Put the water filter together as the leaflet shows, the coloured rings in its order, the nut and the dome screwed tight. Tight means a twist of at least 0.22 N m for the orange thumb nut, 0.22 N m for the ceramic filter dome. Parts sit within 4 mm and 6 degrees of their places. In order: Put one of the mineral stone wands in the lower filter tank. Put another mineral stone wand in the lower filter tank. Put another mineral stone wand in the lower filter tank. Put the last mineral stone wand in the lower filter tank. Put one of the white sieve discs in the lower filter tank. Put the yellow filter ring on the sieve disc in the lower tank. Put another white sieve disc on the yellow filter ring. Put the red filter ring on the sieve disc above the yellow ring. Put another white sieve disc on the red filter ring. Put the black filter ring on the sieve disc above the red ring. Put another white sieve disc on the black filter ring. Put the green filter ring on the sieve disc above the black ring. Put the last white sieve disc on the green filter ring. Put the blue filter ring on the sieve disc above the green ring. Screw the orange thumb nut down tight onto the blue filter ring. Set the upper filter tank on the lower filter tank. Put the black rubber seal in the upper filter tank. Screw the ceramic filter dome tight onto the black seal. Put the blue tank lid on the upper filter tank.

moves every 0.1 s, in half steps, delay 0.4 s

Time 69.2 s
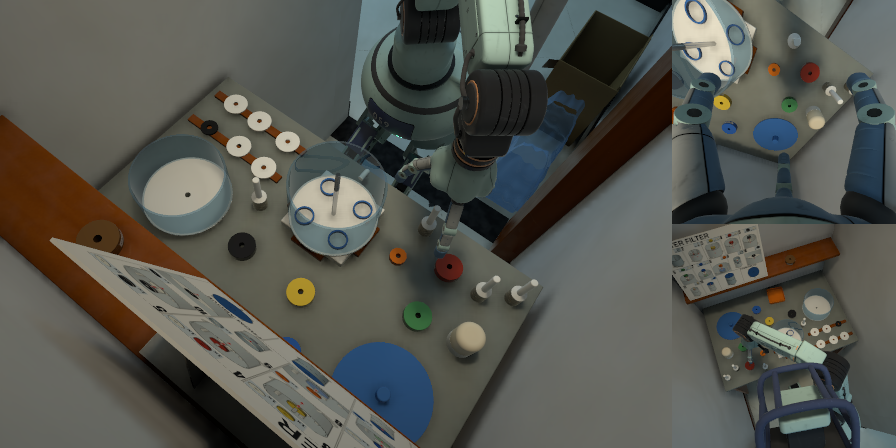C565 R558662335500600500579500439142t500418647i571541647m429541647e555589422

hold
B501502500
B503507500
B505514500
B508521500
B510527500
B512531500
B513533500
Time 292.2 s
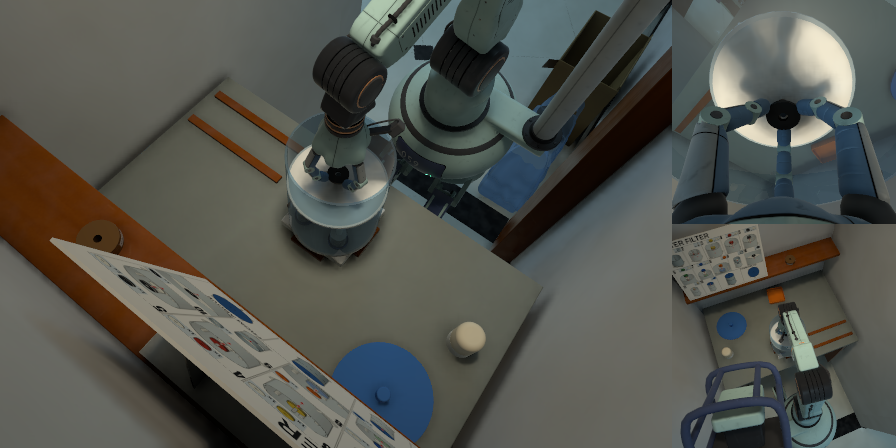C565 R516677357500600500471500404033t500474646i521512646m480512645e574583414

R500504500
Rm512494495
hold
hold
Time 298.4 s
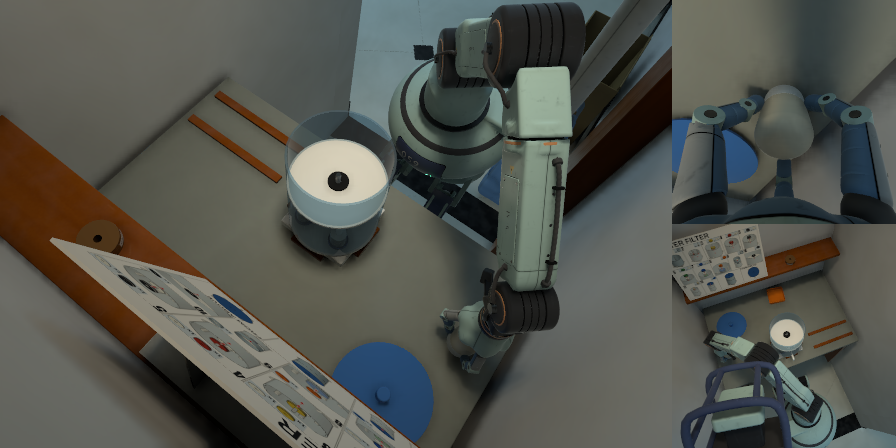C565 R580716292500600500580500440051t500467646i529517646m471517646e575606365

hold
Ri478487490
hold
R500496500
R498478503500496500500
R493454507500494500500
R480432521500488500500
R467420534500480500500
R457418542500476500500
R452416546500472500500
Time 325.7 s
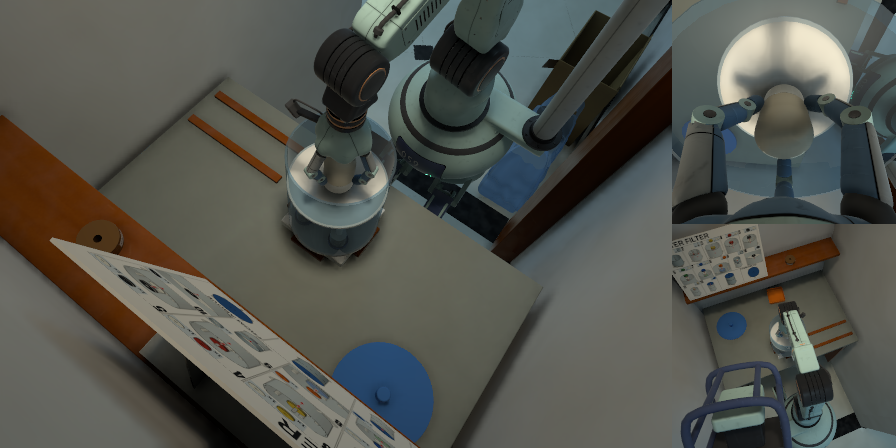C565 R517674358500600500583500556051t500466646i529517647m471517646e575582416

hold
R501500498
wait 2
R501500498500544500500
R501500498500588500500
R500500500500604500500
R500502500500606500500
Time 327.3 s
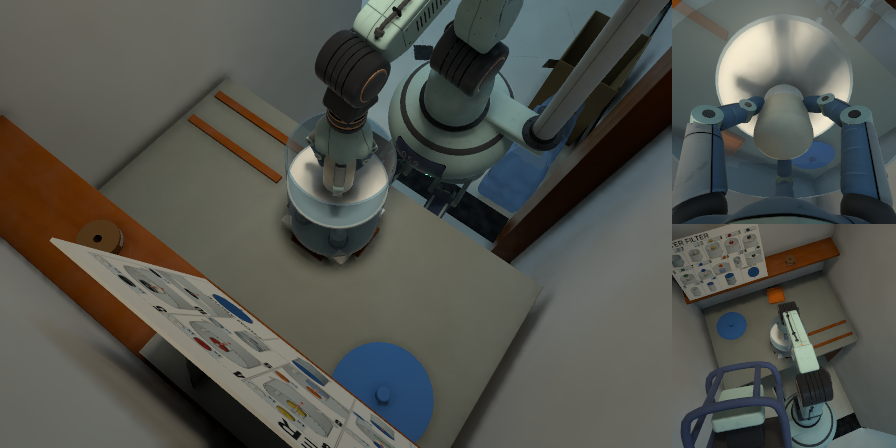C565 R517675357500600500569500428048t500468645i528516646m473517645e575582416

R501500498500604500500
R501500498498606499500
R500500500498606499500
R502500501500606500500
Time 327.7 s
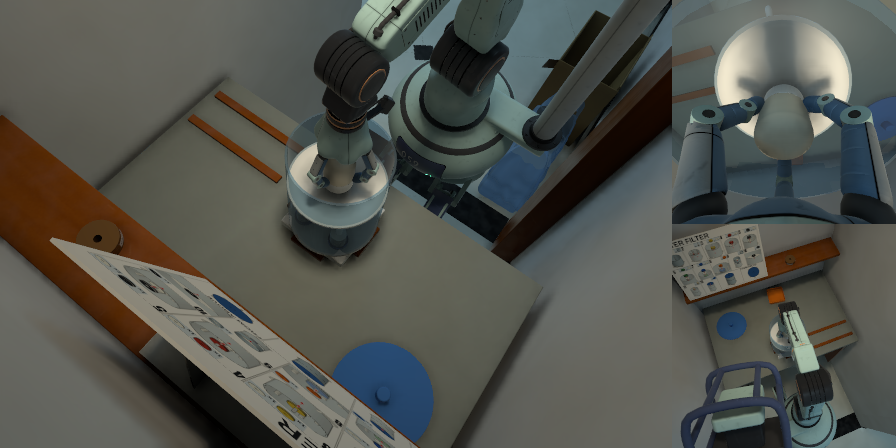C565 R517675358500600500498500400048t500468645i528516646m473517645e575582415

R503500499500604500500
R503500499500604500500
R501500498500606500500
R501500498500606500500
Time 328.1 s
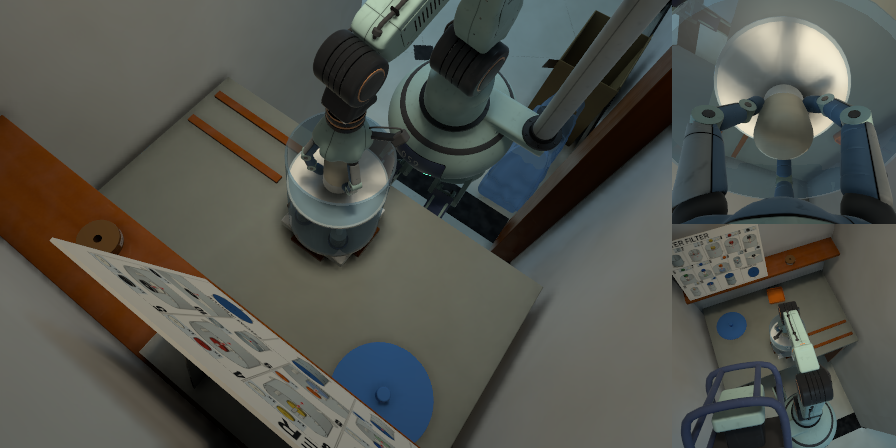C565 R517675358500600500428500431048t500467645i528516646m473516645e575582415

R501500498499606502500
R501500498499604502500
R501500498500606500500
R501500498500606500500
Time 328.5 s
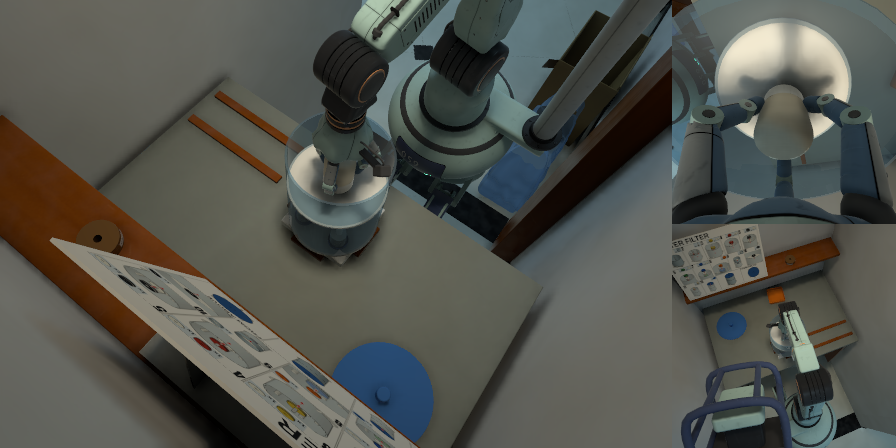C565 R517675358500600500400500503048t500468645i528516646m473516645e574582415

R501500498500606500500
R501500498499606502500
R499500497500606500500
R499500497500606500500
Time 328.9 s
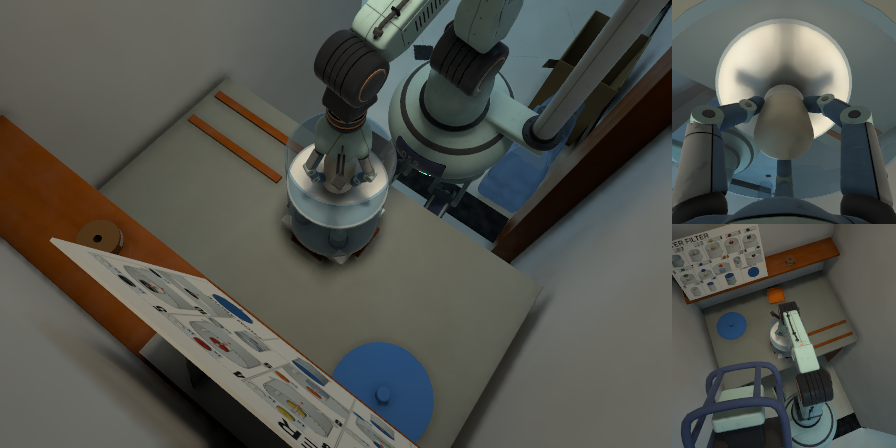C565 R517675358500600500431500572048t500468645i528516646m473516645e575582415

R499500497500606500500
R501500498500598500500i470479482
R499500497500560500500
R499500497500522500500
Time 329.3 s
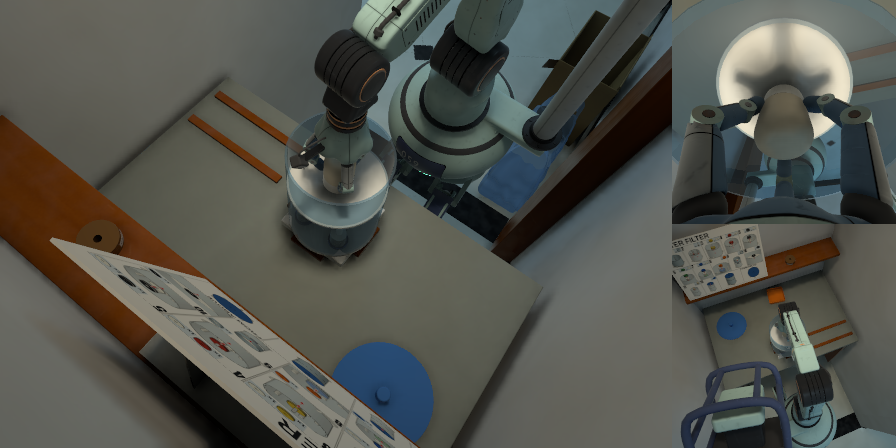C565 R517675358500600500502500600048t500468645i528516646m473516645e575582415

hold
hold
R498500499500494500500t500520492i476484488m523484488
R498500499500490500500t500507498i491494497m508494497
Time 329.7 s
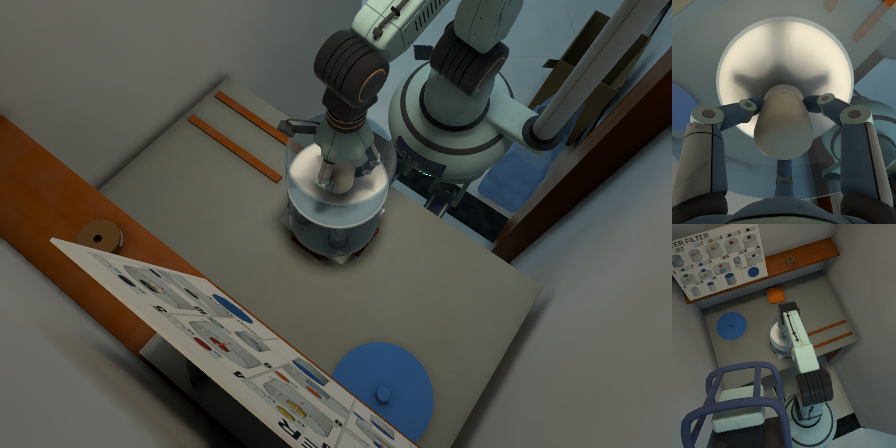C565 R517675358500600500556500583048t500468645i528516646m473517645e575582415

R499500497500482500500t500499500i501500500m500501500
R499500497500470500500t500497500i503501500m498502500
R500500500500440500500t500495500i504501500m496502500
R500500500500412500500t500492500i506503500m493503500
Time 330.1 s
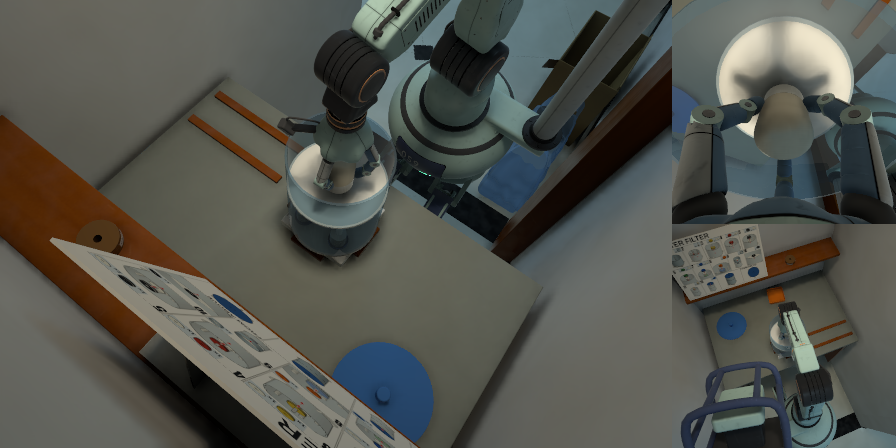C565 R517675358500600500555500584048t500467645i528516646m473516646e575582415

R500500500500400500500t500495501m494503501
R500500500500398500500t500497501m496502501
R500500500500394500500
R500500500500394500500
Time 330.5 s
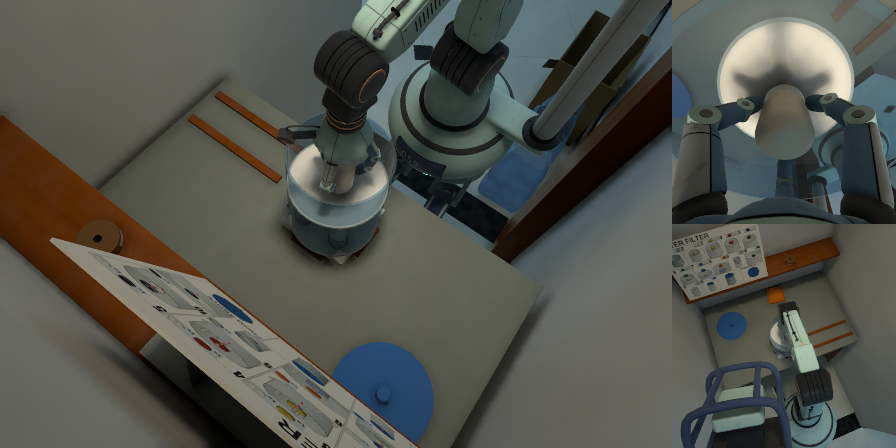C565 R517675358500600500524500597057t500463646i532518646m469519646e575582415

R500500500500398500500i500500501
R500500500500396500500
R500500500500396500500
R500500500500396500500
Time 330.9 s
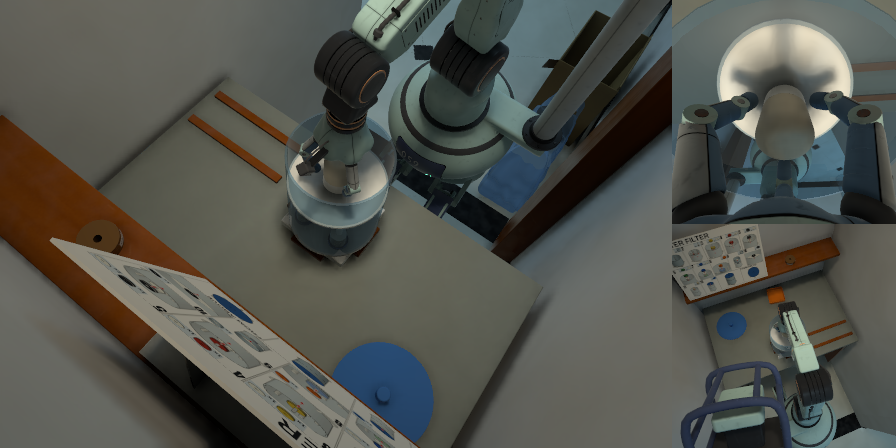C565 R517675357500600500449500586066t500459646i536520646m465521647e575582415

R500502500500396500500
R500502500500396500500
R500500500500396500500
R500500500500396500500
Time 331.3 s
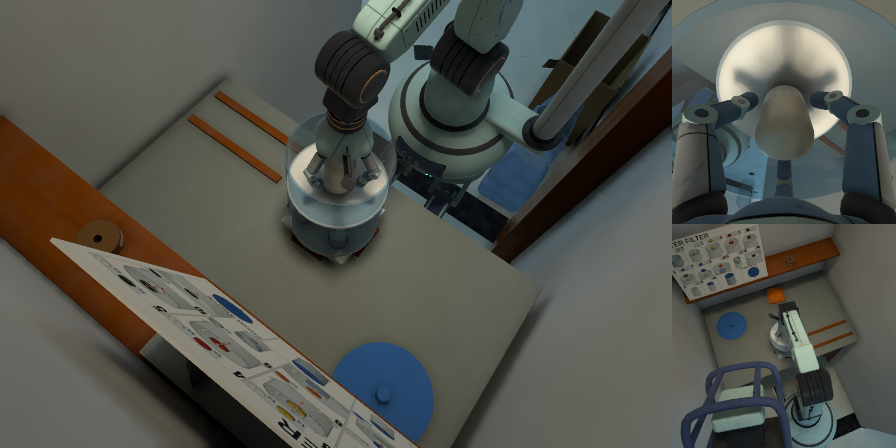C565 R517675357500600500404500527066t500459647i536521647m464521647e575582415

R500500500501396498500
R500500500501398498500
R500500500500400500500
R500500500500398500500
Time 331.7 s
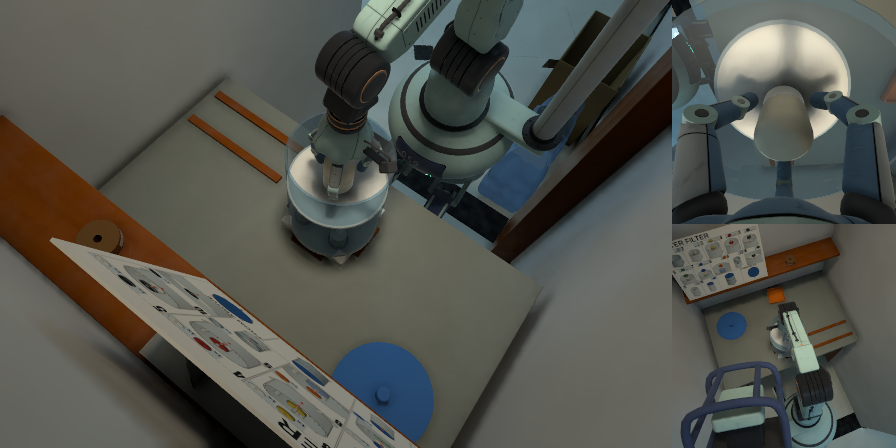C565 R517675357500600500413499451066t500459647i536521647m464521647e575582416

R500500500500396500500
R500500500500396500500
R500500500500396500500
R500500500500396500500t500506500i494497500m505497500
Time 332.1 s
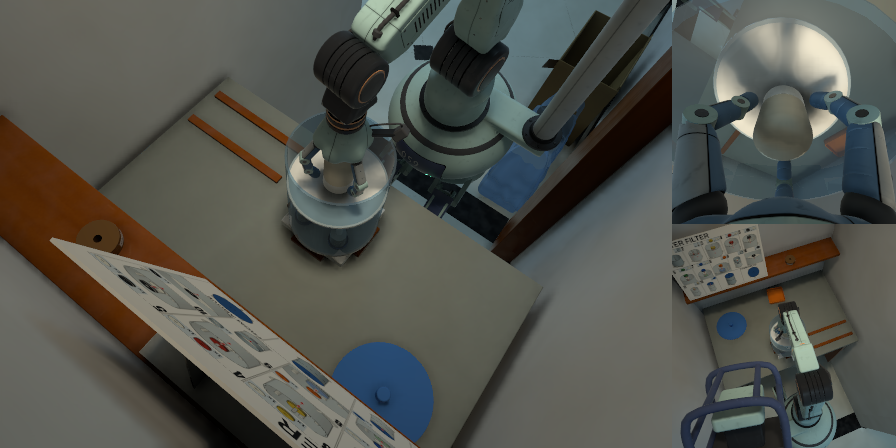C565 R517675357500600500471500404066t500459647i536521647m464521647e575582415

R500500500500398500500t500512500i489494500m510493500
R500500500500404500500t500512500m510494500
R500500500500440500500t500507498i491494497m509494497
Rt500516494i480488491m520489491
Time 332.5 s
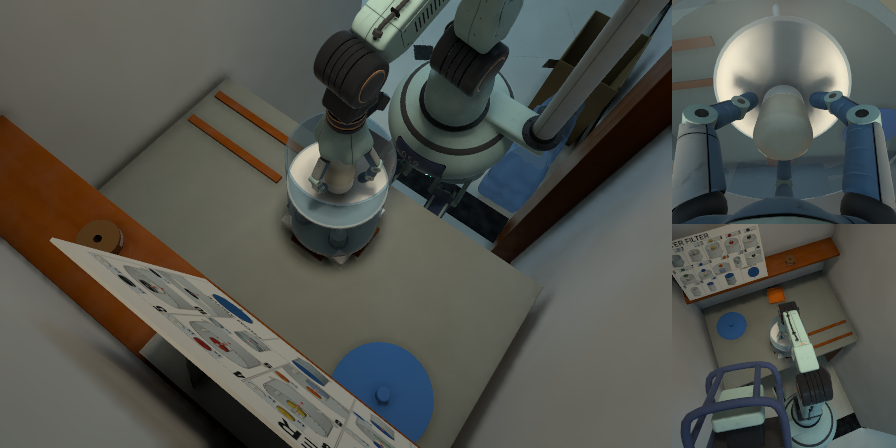C565 R517675357500600500547500412066t500459647i536520647m465521647e574582415

Rt500526488i469481482m531482482
Rt500527488i468481481m532481482
R500498500499508502500t500527487i467481480m532481481
R500498500500546500500t500527488
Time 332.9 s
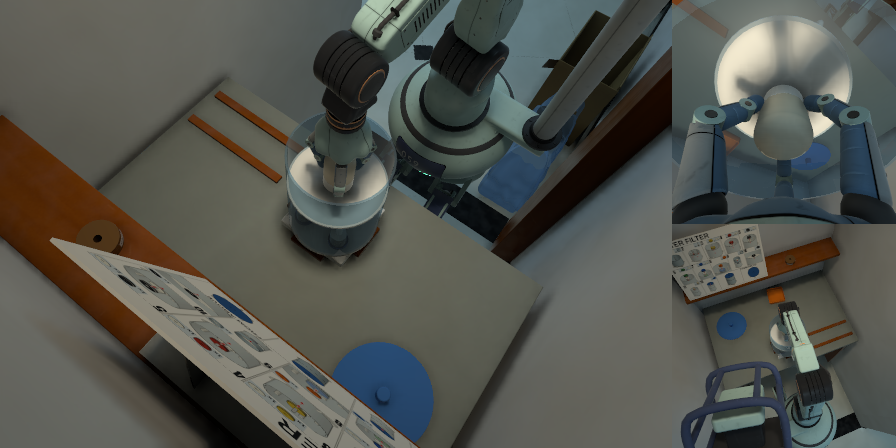C565 R517675358500600500586500450051t500466647i528517647m471517647e574582415

R500498500500588500500
R498498499500606500500m532480481
R500498500500612500500
R500498500500612500500
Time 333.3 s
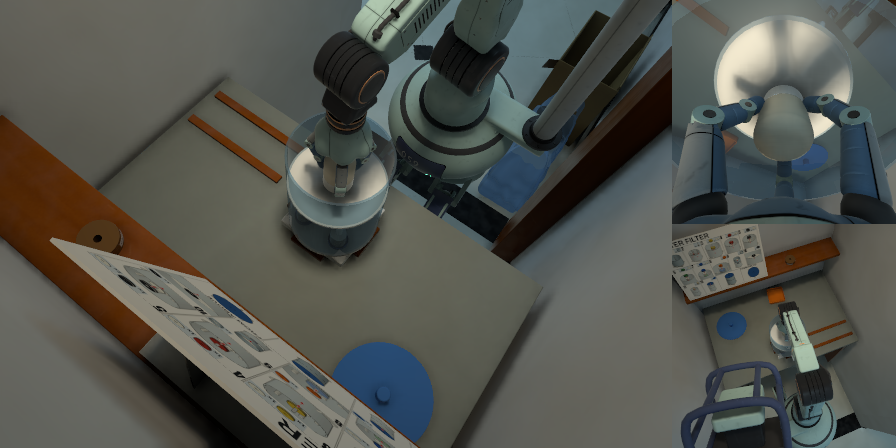C565 R517675358500600500583500444048t500467646i527516646m473517646e574582415

R500498500500614500500
R500498500500614500500
R500498500500614500500
R500498500500614500500
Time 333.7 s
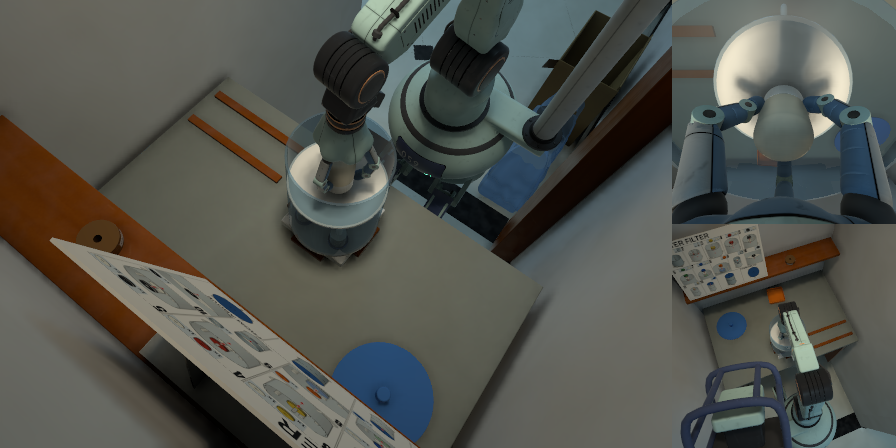C565 R517675358500600500519500402048t500468646i527516646m473517646e574582415

R500498500500608500500
R500498500500590500500
R500498500500576500500
R500498500500568500500i468480481m531479481
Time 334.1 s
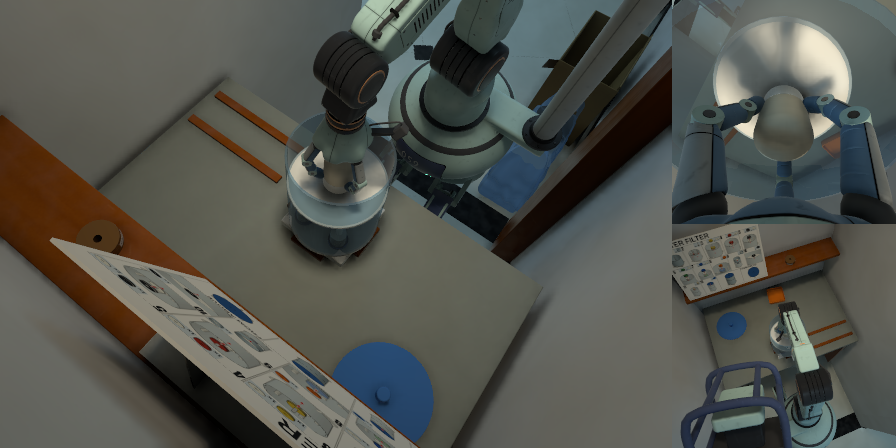C565 R517675358500600500439500421048t500468646i527516646m472517646e574582415

R500498500500566500500
R501498498500564500500
R503498499500564500500
R503498499500566500500
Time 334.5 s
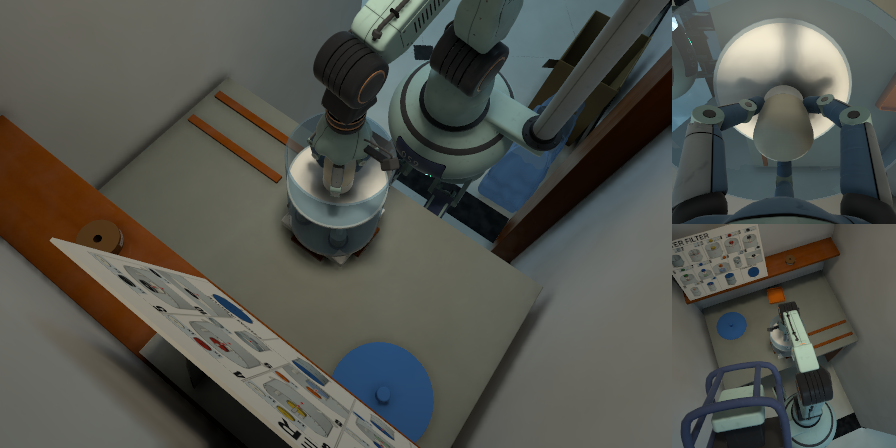C565 R517675358500600500403500474048t500468646i527516646m472517646e574582415

R501498498500566500500
R501498498500564500500
R503498499500564500500
R503498499500566500500
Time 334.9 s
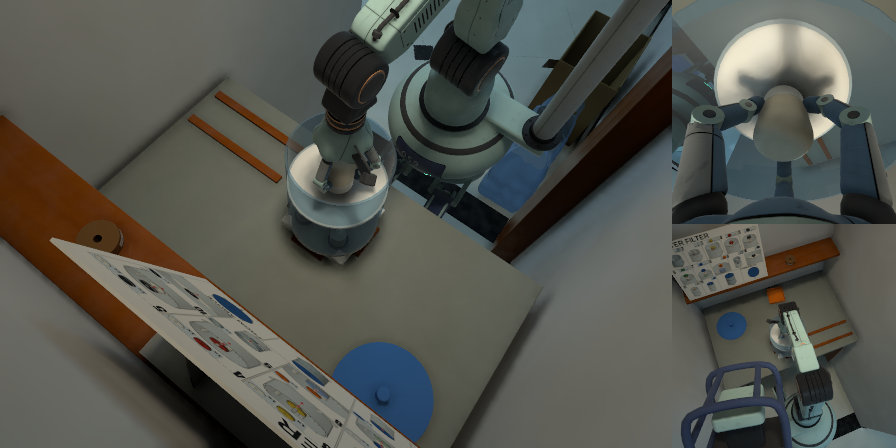C565 R517675358500600500403500522048t500468646i527517646m472517646e575582415

R501498498500566500500
R501498498500566500500
R501498498500566500500
R501498498500566500500
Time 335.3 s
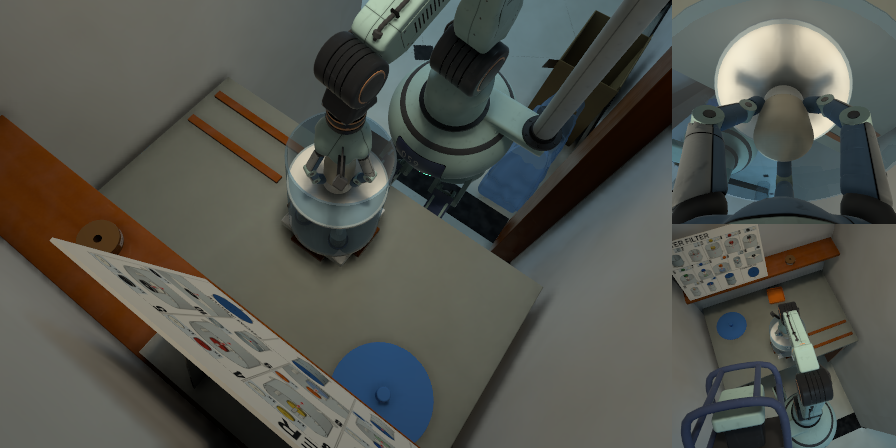C565 R517675358500600500424500565048t500468646i527516646m472517646e575582415

R501498498500564500500
R500500500500500500500m529476481
Rm527475482
hold
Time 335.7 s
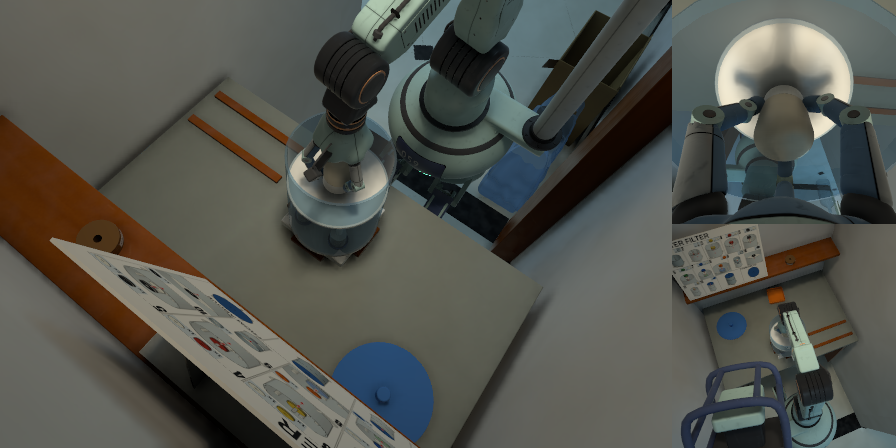C565 R517675358500600500463500593048t500468646i528515646m474518646e575582415

hold
hold
R501500498500504500500
R501500498500524500500
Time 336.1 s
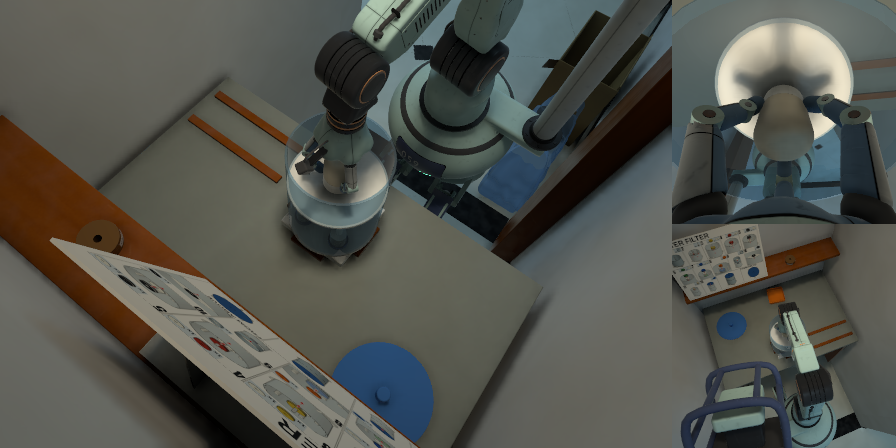C565 R517675358500600500469500595048t500467646i527517646m472516646e575582415

R503500499500544500500
R501500498500534500500
R498500499500514500500
Ri463485480m524474482
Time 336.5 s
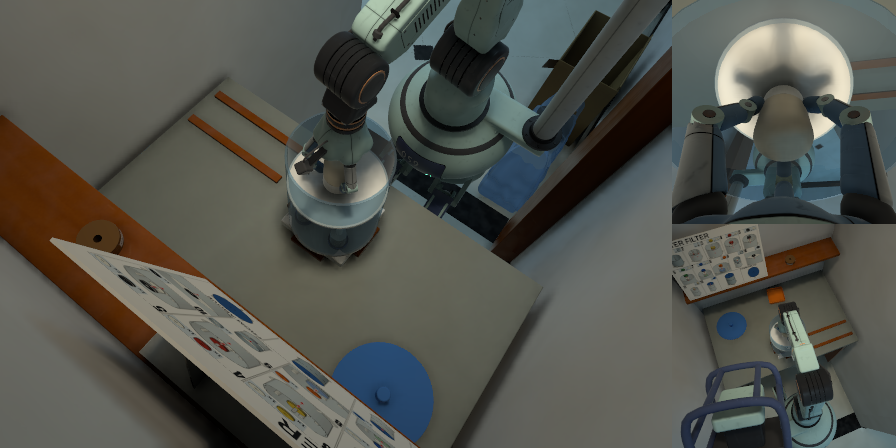C565 R517675358500600500476500597048t500467646i528515646m473517646e575582415

hold
Rt500523491i469486485m522476486
R498500499500502500500t500510497i486494496m510490496
R498500499500498500500t500499500i501500500m499500500
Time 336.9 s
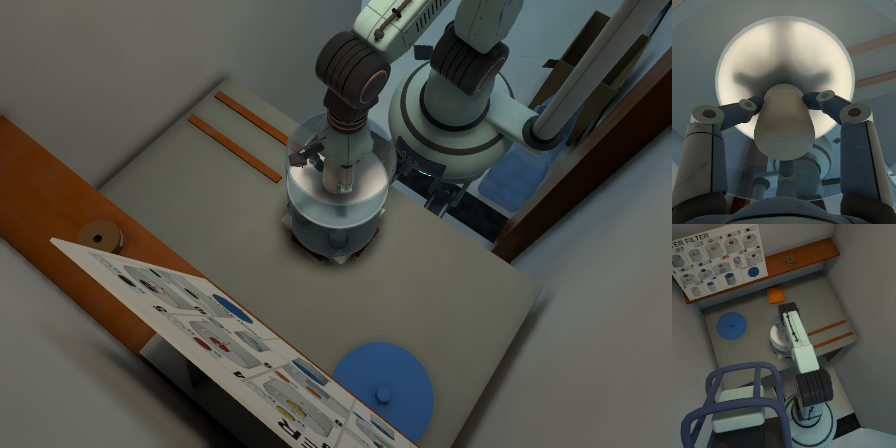C565 R517675358500600500489500599048t500467646i531513646m476519645e575582415

R498500499500492500500t500497500i502501500m498501500
R498500499500486500500t500496500i503502500m496502500
R498500499500484500500t500493500i505504500m491503500
R500500500500486500500i504505500m490502500
R500500500500492500500i502504500m493500500
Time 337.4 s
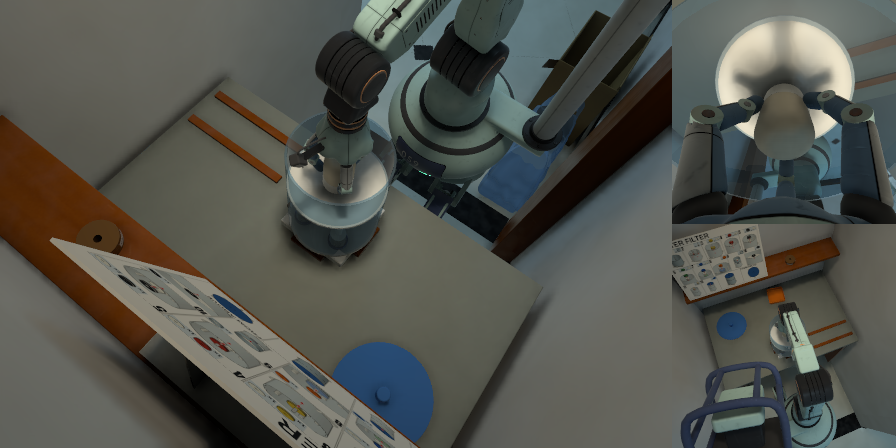C565 R517675358500600500485500599053t500465646i533515646m474520646e575582416

Ri500503500
Rm499499501
Rt500500501
R500498500
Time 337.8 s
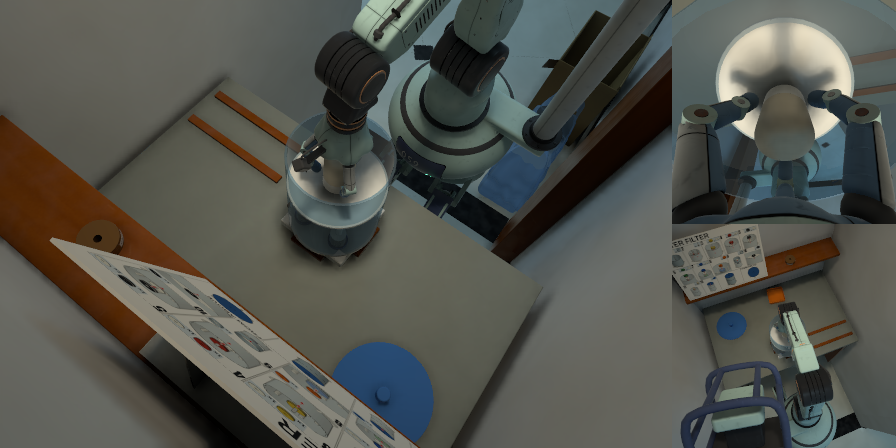C565 R517675358500600500476500597066t500459646i537519646m465522646e575582415

R500480500
R500458500
R502438501
R501428498500498500500t500501500m501499500
R503434481501492498500
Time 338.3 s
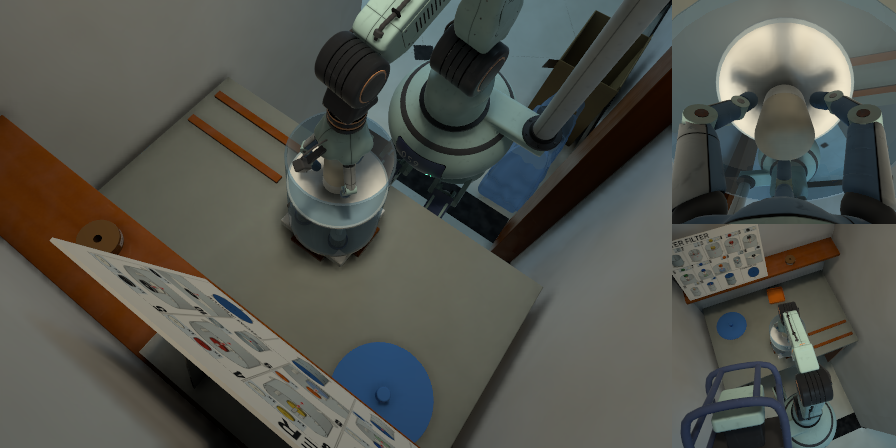C565 R517674358500600500476500597067t500458647i536520646m464521647e575582416

R508450458501484498500t500502500i498499501m502499500
R511470429500476500500t500504499i496498500m504497499
R516484406500470500500t500503500i498499501m502499500
R519496394500464500500t500506499i494497499m506496499
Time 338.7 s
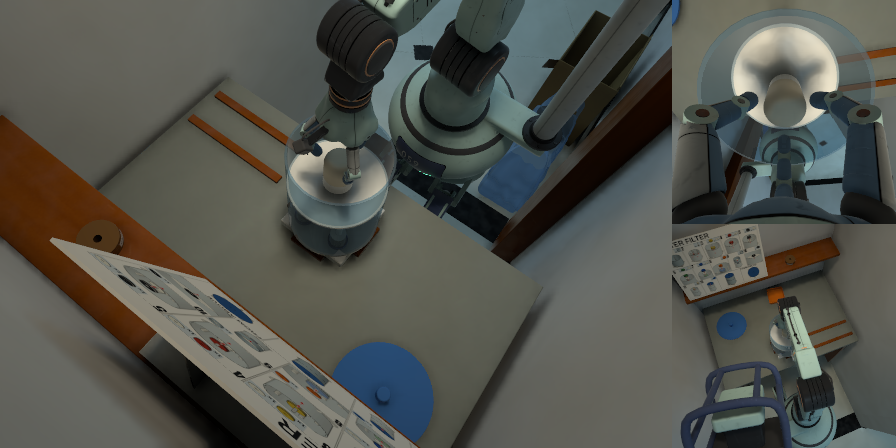C565 R518659356500600500473500596066t500459647i536520646m464521647e577582418

R519504394500462500500t500502500i498499500m502499500
R517514402498462499500t500505499i492496498m507496498
R516522411498462499500t500502500i498499500m502499500
R513530416498460499500t500504499i494497499m506497499
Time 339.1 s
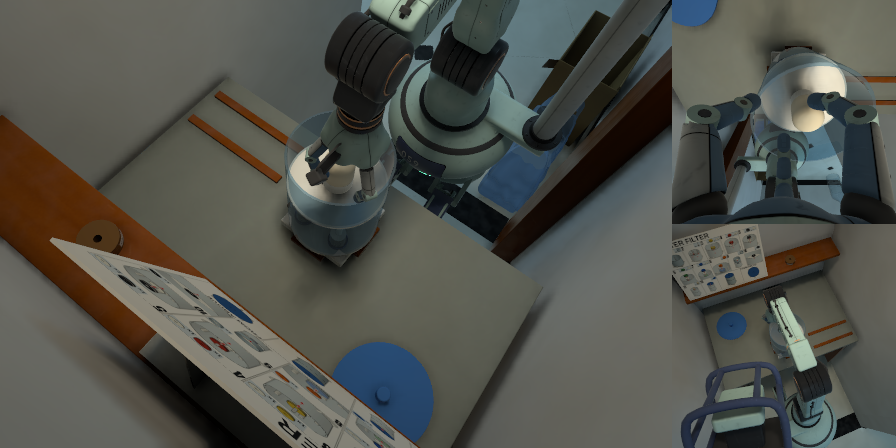C565 R521655338499600501453499588059t500463647i533519647m468519647e570584409

R512536420498460499500t500501501i500500501m500500501
R512540425498462499500t500503499i495497499m504498499
R512542428498462499500t500500501i500500501m499500501
R513546430498462499500t500502500i497498500m503498500
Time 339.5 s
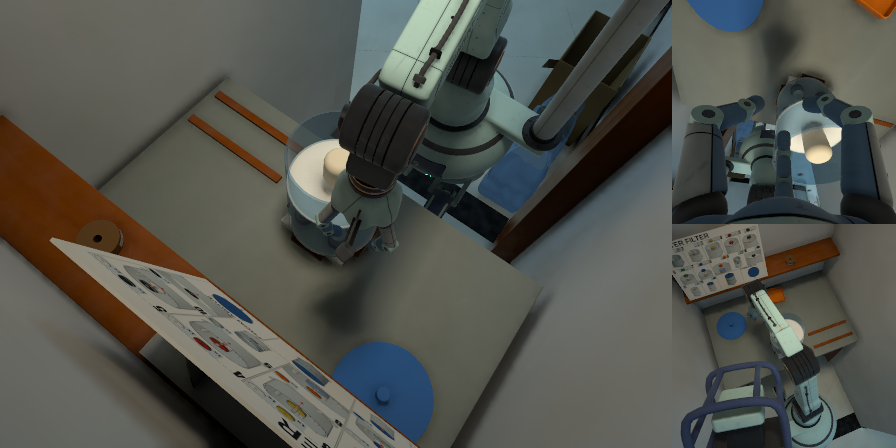C565 R524659318500600501430499571048t500467646i528516646m472516646e563589395

R513548430499462502500t500500501i502501501m499501501
R515550431499462502500
R517554431498462499500
R520560427498462499500
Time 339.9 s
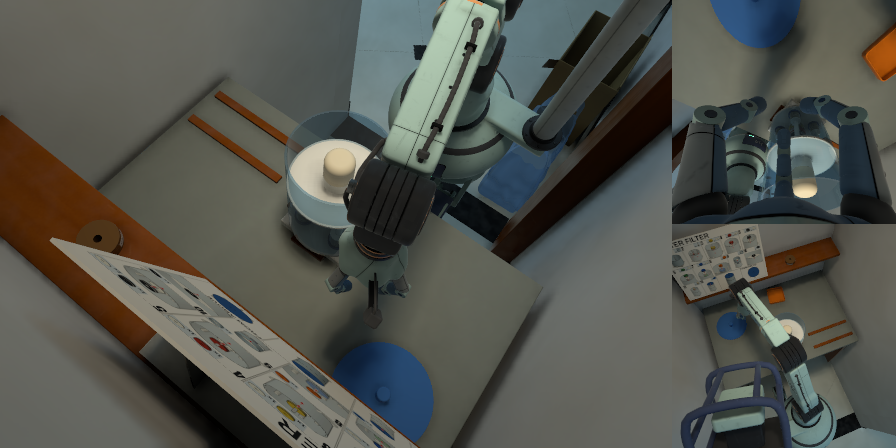C565 R527668302500600501412500548044t500469646i525515646m474515646e560597381

R523566425498462499500
R526574429498464499500
R530582434497466501500
R531584444497476501500
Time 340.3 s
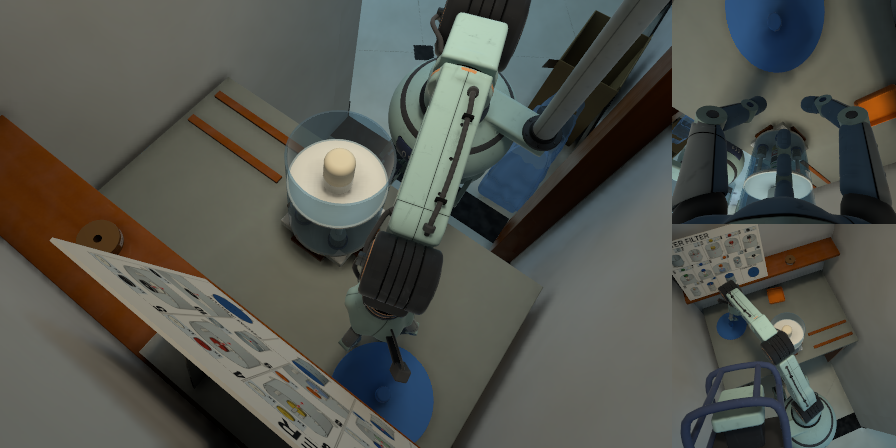C565 R530680287500600501402500521046t500469647i527515647m474515646e558607368

R528580456497488501500
R518566471
R510546485500498500500
R504526493
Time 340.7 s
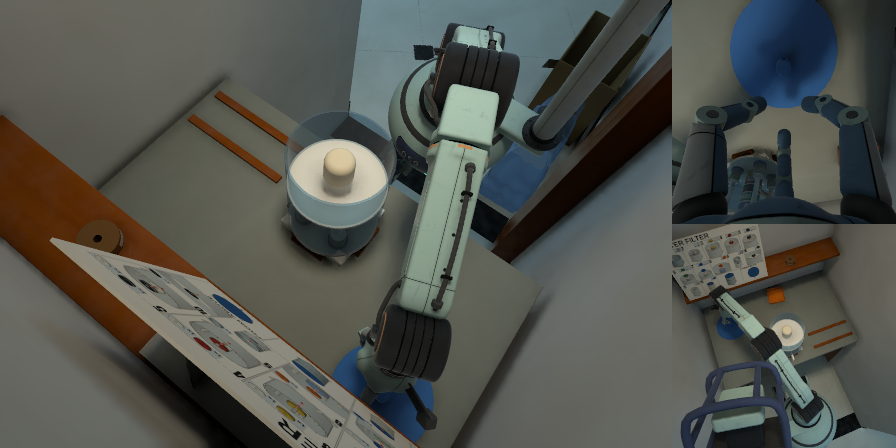C565 R537697272500600501400500497046t500469647i527516647m474516646e559621355

hold
R498502499
hold
hold
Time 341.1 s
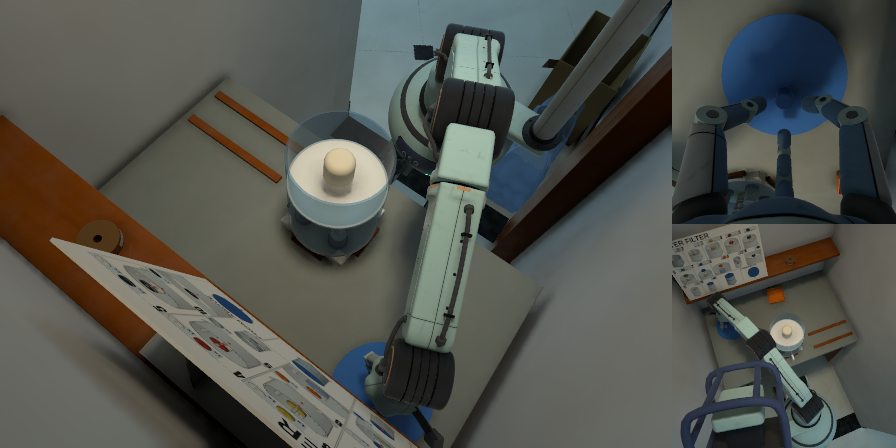C565 R539708268500600501400500494046t500469647i527516647m474516646e559627350

hold
R501518498
R502536497t500501500i499499500m501499500
R501540498t500505498i494496498m506496498
R500534500t500501500i499499500m500499500
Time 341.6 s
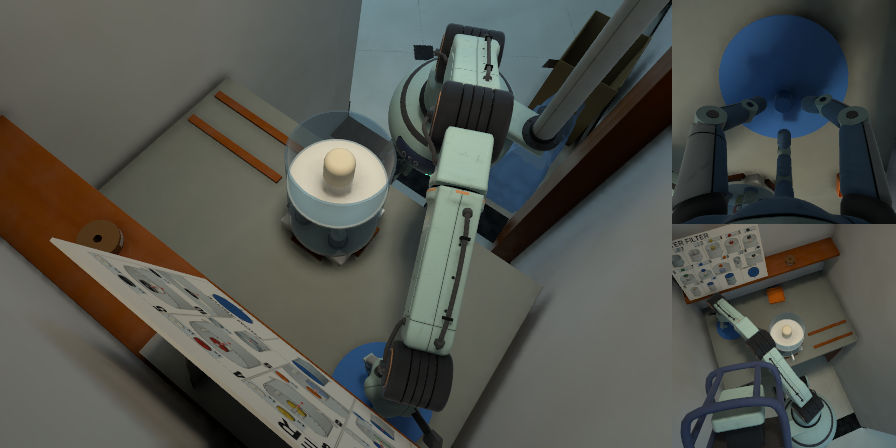C565 R539708268500600500400500495046t500469647i527516647m474516646e559627350

R499520502t500506499i492496498m507496498
Rt500498501i501501501m499501501
Rt500500501m499501501
Rt500504501i497498501m503499501
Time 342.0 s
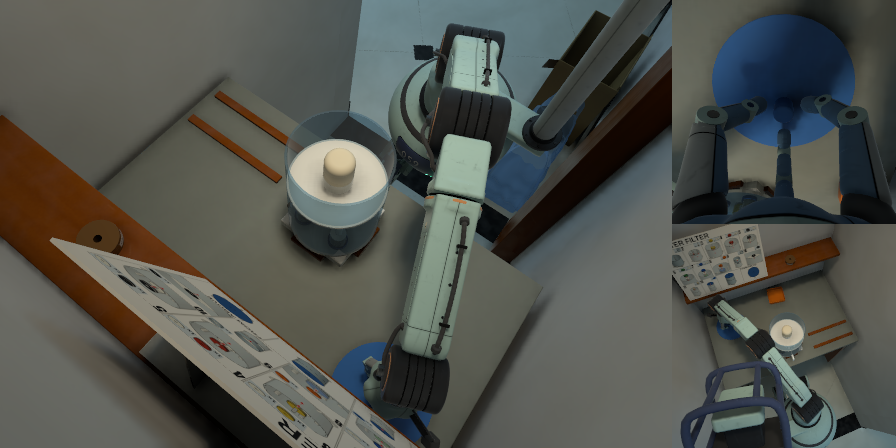C565 R539715267500600501400500495040t500472646i524514646m476514646e559630349

Rt500512500i490494500m509495500
Rt500512500i490494500m510494500
Rt500505498i494497498m506496498
Rt500508495i489494493m510494494
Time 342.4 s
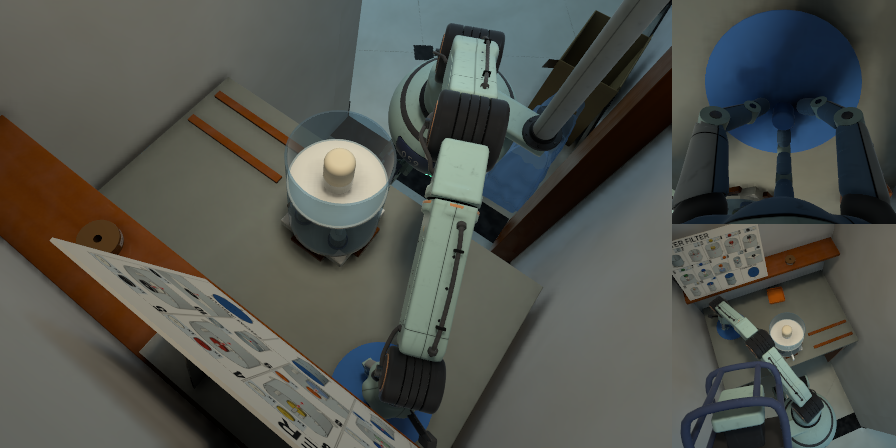C565 R539717268500600500400500495039t500472647i523514646m477514646e559630349

Rt500511494i486491491m514492492
Ri487492492m513493493
Ri488492493
hold
